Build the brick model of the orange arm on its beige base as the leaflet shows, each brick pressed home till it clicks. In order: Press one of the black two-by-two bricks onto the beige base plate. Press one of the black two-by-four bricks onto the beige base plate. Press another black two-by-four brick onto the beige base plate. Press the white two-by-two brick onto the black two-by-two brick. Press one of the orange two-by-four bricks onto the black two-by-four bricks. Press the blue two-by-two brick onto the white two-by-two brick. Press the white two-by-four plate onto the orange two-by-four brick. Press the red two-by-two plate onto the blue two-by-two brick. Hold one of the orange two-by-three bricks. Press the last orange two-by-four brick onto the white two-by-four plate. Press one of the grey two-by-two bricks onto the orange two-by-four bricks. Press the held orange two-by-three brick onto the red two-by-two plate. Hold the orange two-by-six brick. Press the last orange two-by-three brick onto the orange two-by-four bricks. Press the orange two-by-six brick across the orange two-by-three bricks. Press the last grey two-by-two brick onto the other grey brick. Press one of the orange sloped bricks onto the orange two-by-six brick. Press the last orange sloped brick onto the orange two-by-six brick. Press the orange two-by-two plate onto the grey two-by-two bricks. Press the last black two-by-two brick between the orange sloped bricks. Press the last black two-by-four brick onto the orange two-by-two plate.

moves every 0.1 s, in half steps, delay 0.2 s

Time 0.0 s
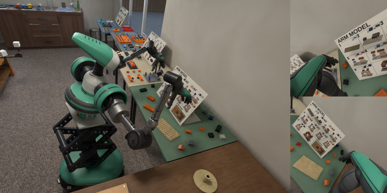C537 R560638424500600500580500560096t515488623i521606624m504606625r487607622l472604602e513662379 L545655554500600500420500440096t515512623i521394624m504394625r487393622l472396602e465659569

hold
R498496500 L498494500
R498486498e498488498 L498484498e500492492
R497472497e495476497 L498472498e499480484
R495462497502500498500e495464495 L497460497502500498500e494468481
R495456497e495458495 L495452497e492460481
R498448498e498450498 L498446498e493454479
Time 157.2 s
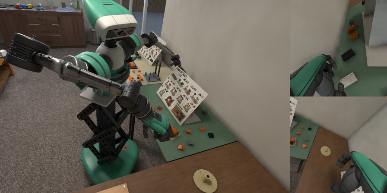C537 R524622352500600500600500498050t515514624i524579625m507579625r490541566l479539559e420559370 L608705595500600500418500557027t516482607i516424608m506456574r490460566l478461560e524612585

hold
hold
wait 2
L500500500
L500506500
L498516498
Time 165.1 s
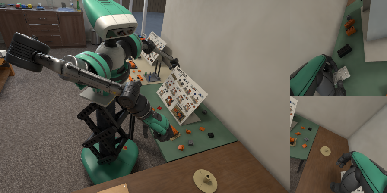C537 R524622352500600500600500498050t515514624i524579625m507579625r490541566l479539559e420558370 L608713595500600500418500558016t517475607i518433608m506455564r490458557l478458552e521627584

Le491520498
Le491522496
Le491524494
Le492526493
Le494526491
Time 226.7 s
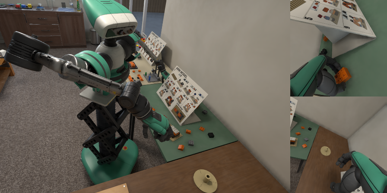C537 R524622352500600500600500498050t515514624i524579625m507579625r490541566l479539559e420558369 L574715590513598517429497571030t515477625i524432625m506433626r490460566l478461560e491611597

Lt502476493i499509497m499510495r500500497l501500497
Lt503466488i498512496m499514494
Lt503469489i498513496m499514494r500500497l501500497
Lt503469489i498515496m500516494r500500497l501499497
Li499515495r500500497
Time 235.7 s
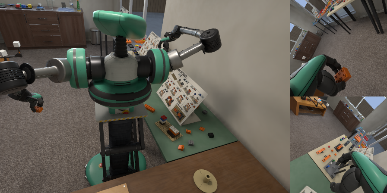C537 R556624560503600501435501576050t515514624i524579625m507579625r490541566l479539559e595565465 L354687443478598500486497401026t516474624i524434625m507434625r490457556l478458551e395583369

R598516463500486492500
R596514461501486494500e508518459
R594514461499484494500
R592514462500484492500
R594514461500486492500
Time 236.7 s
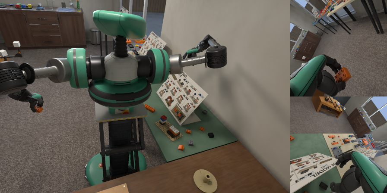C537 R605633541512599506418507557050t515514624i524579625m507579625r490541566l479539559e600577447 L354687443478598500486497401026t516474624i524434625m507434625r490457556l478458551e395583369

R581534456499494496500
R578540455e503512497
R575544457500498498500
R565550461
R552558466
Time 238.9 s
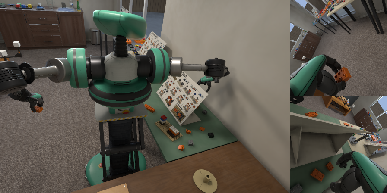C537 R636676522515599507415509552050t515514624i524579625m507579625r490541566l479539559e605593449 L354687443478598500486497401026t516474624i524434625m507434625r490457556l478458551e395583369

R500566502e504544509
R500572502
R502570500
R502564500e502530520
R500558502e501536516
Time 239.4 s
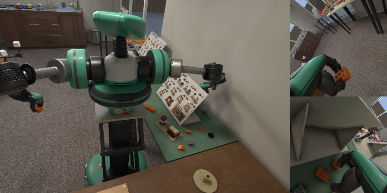C537 R636695522514599507415509552050t515514624i524579625m507579625r490541566l479539559e606603454 L354687443478598500486497401026t516474624i524434625m507434625r490457556l478458551e396583369

R498548502
R498538502
R498526500
R498516500
R500508500e497510497
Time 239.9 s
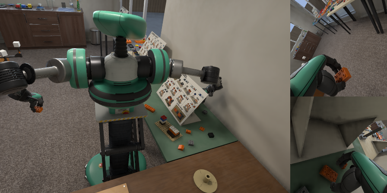C537 R636706523515599507415509552050t515514624i524579625m507579625r490541566l479539559e606609458 L354687443478598500486497401026t516474624i524434625m507434625r490457556l478458551e395583369

hold
R500500500
hold
hold
hold
hold
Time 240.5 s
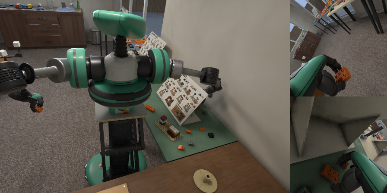C537 R636707523515599507415509552050t515514624i524579625m507579625r490541566l479539559e606611458 L354687443478598500486497401026t516474624i524434625m507434625r490457556l478458551e395583369

R500502500
R500506500
R500510500
R502512500e498514500
R502512500
R500512498
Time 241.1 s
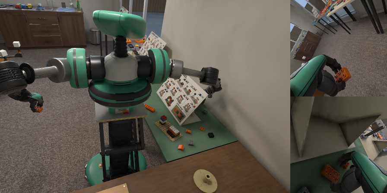C537 R636709523515599507415509552050t515514624i524579625m507579625r490541566l479539559e606612459 L354687443478598500486497401026t516474624i524434625m507434625r490457556l478458551e395583369

R500512500
R500512500
R498512500
R498510502500502500500e497512497
R500510500
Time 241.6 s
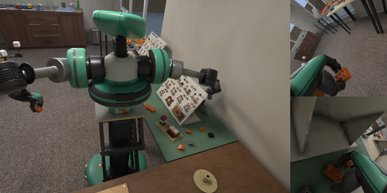C537 R636712523515599507415509552050t515514624i524579625m507579625r490541566l479539559e606615460 L354687443478598500486497401026t516474624i524434625m507434625r490457556l478458551e395583369

R500510500
R498510500
R498508502e498512498
hold
hold
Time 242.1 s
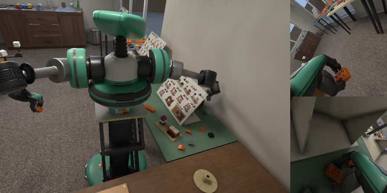C537 R636715523515599507415509553050t515514624i524579625m507579625r490541566l479539559e605618460 L354687443478598500486497401026t516474624i524434625m507434625r490457556l478458551e395583369

hold
Rt500505500i500495500m500496500
hold
Rt500505500i500495500m500496500
Rt500504500i500495500m500496500
Rt500504500i500495500m500496500
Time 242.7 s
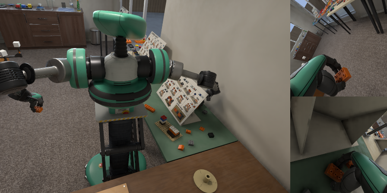C537 R636715523515599507415509553041t515519624i524575625m507575625r490541566l479539559e605618460 L354687443478598500486497401026t516474624i524434625m507434625r490457556l478458551e395583369

Rt500504500i500495500m500496500
Rt500504500i500495500m500496500
R500500500t500504500i500495500m500496501
Rt500500499i500499500m500496501
Rm500495500
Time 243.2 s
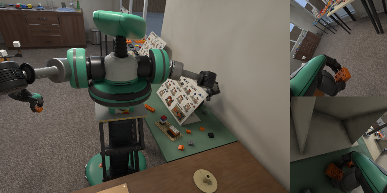C537 R636715523515599507415509553030t515523625i524568626m507570625r490541566l479539559e605618460 L354687443478598500486497401026t516474624i524434625m507434625r490457556l478458551e395583369

Rt500505499i500496499m500498499
Rt501518496i499491498m499494497r500500498l500501498
Rt503529492i498486496m499489495r500500497l500500497
Rt503532489i498484495m499486494l501500497
Rr500500497l501500497
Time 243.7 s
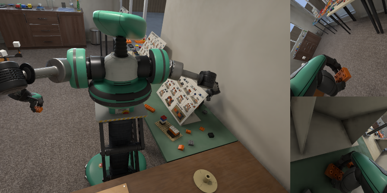C537 R636715523515599507415509553026t515525624i524566625m506567625r490541564l479539558e605618460 L354687443478598500486497401026t516474624i524434625m507434625r490457556l478458551e395583369

R500498500i498483495r500500497
R498490498l500500498
R498478498t504530489r500501497l500500498e500496482
R500464500
R500450500r500501497l500501498
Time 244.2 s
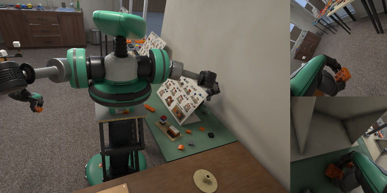C537 R636713523515599507415509553026t515526624i524566626m506567625r490541560l479539554e605617458 L354687443478598500486497401026t516474624i524434625m507434625r490457556l478458551e395583369

R500434498
R498420500
R498412500i497483494r500501499l500501499
R498408502
R498404502
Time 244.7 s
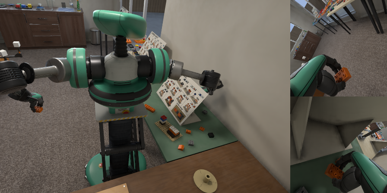C537 R636694523515599507415509553026t515526624i524566626m506567625r490542557l479540552e605610450 L354687443478598500486497401026t516474624i524434625m507434625r490457556l478458551e395583369

R500400500
R505396497
R506396499
R500398500
R490404502500502500500
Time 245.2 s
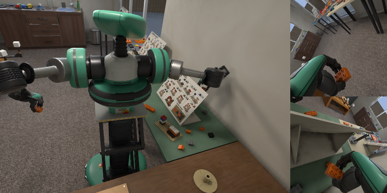C537 R636667523515599507415509553026t515526624i524566626m506567625r490542557l478541551e604602443 L354687443478598500486497401026t516474624i524434625m507434625r490457556l478458551e395583369

R477412505500504500500
R463420508500508502500
R447426509500510502500
R430434509498512500500
R419446511498516500500
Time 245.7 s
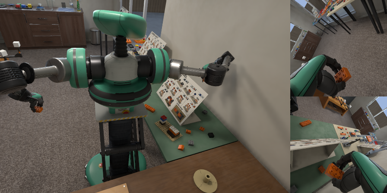C537 R630645524516599507418509556026t515526624i524566626m506567625r490542557l478541551e602596438 L354687443478598500486497401026t516474624i524434625m507434625r490457556l478458551e395583369

R410458511500520502500
R402470511500520502500
R400480511500522502500
R398488512500524502500
R402496511500524502500
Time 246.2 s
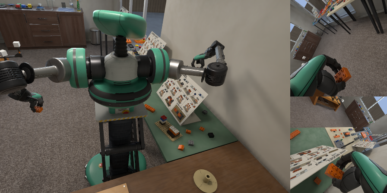C537 R604633527517599503430510571026t515526624i524566626m506567625r490542557l478541551e598591429 L354687443478598500486497401026t516474624i524434625m507434625r490457556l478458551e395583369

R414498508500522502500e494500489
R430498507502518502500e499512496
R446500505502512502500e504518501
R464500504500508500500e505516505
R484500501
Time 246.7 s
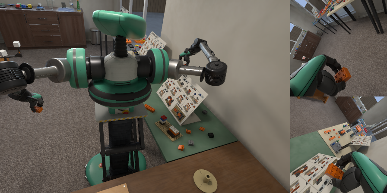C537 R582632529517599501444509582026t515526624i524566626m506567625r490542557l478541551e597590427 L354687443478598500486497401026t516474624i524434625m507434625r490457556l478458551e395583369

R496500501500502502500
hold
hold
hold
B500501495
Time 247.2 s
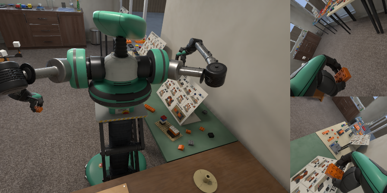C537 R580632529516599501446508584026t515526624i524566626m506567625r490542557l478541551e597591427 L354687443478598500486497401026t516474624i524434625m507434625r490457556l478458551e395583369

B500501487
B500502480
B500503473
B500504466
Lt502470489 B500505459
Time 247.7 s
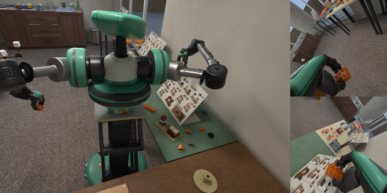C537 R584632523516599500450508586026t515526624i524566626m506567625r490542557l478541551e595591421 L353687450478598501481497402026t516474624i524434625m507434625r490457556l478458551e391583374

B500506453
B500506447
B500506441
B500507436
B500508431
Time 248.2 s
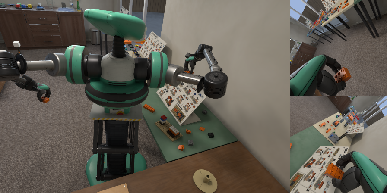C537 R596632499516599496470508595026t515526624i524566626m506567625r490542557l478541551e586591399 L355687476479598505461497408026t516474624i524434625m507434625r490457556l478458551e377583391

B499508427
B500509424
B500509421
B500509418
B500509417
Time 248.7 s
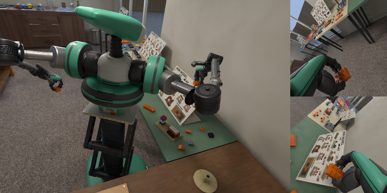C537 R603632467514599493494508599025t515526624i524566626m506567625r490542557l478541551e566591371 L363687506481598511439497421026t516474624i524434625m507434625r490457556l478458551e362583421

B500510416
B500510416
B500510416
B500509417
B500509419
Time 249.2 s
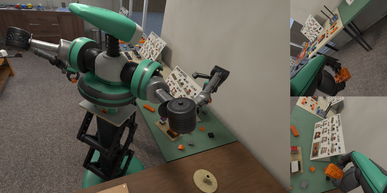C537 R599632423511599488529508595025t515526624i524566626m506567625r490542557l478541551e535591347 L387687541486598516415497447026t516474624i524434625m507434625r490457556l478458551e357583458

B500509421
B500509424
B500508428
R500498500498500500500 B500508433
B500507437
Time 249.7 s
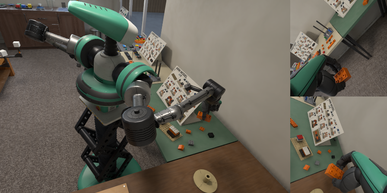C537 R584632390507599485555508583025t515526624i524566626m506567625r490542557l478541551e501591335 L414687563491598520404497473026t516474624i524434625m507434625r490457556l478458551e362583492

B500507442
Ri497482494r499501499l500501500 B500506448
B500505455
B500504461
B500504467
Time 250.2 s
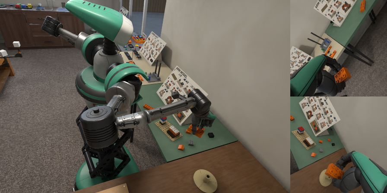C537 R569632370504599484570509571025t515526624i523566626m506567625r490543556l478542551e475591332 L437687573495598521400497492026t516474624i524434625m507434625r490457556l478458551e372583515

B500503474
B500502482
B500501490
hold
hold
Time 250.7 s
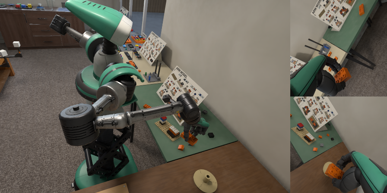C537 R562632363502599483575509565025t515526624i523566626m506567625r489543556l478542551e464591333 L445687576497598521400497500026t516474624i524434625m507434625r490457556l478458551e378583524

hold
hold
R501508512
R503516526
R507526541500502500500
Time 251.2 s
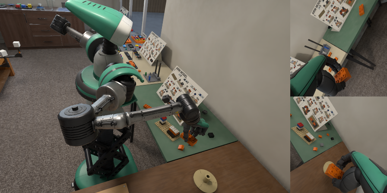C537 R562633364502599483575509565025t515526624i522566626m506567625r489543556l478542551e464591333 L445687576497598521400497500026t516474624i524434625m507434625r490457556l478458551e378583524

R511536551
R514548565502504498500
R514554575
R514554583502504498500
R515554587
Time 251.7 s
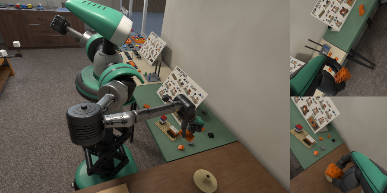C537 R566645381503599484577508563025t515526624i522566626m506567625r489543556l478542551e473587331 L445687576497598521400497500026t516474624i524434625m507434625r490457556l478458551e378583524

R518554586500502500500
R522554583500504500500e605526494
R520554584502504498500
R514554585501504496500
R512554583501504496500
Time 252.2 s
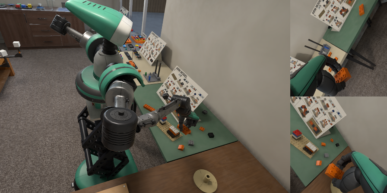C537 R571660404502599484579508561025t515526624i522566626m506567625r489543556l478542551e499591329 L446687576497598521400497500026t516474624i524434625m507434625r490457556l478458551e378583524

R512556583502504498500
R511558579
R510558576500502498500
R510562567500502498500
R509564561502502498500
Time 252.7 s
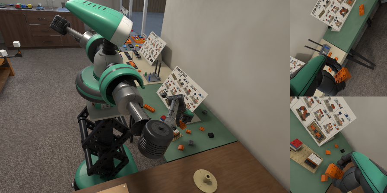C537 R574676426503599485581507559025t515526624i522566626m506567625r489543556l478542551e525608337 L445687576497598521400497500026t516474624i524434625m507434625r490457556l478458551e378583524

R505562552t503530489m500487495e546548543
R503558544
R503554534 Lt504470489m499517492
R499552525
R497540517
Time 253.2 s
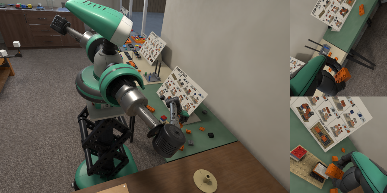C537 R575691438503599485581506558025t514526624i522566626m507567625r489543556l478542551e537622348 L445687576497598521400497500026t516474624i524434625m507434625r490457556l478458551e378583524

R498530511
R499520504
R500514498
R500506498
hold
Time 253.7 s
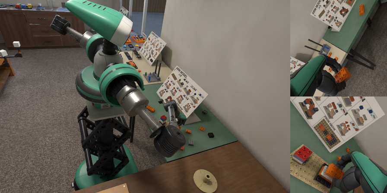C537 R575699440504599485581506558025t514526624i522566626m507567625r489543556l478542551e538626351 L445687576497598521400497500026t517474624i524434625m507435625r490457556l478458551e378583524

hold
R500500500
Lt502470489m498516493
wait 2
R498500500
R498504500502502500500
R496506501504502501500
R497508503
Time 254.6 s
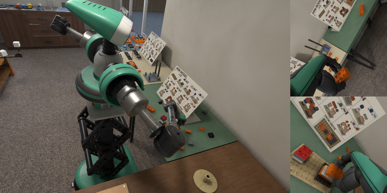C537 R574699440504599486581505558025t514526624i522566626m507567625r489543556l478542551e538626351 L445687576497598521400497500026t517474624i524434625m506435625r490457556l478458551e378583524

R498506502
R500504500502500500500
R500504500
R500504500 Lt501470489i498515495
R500504500
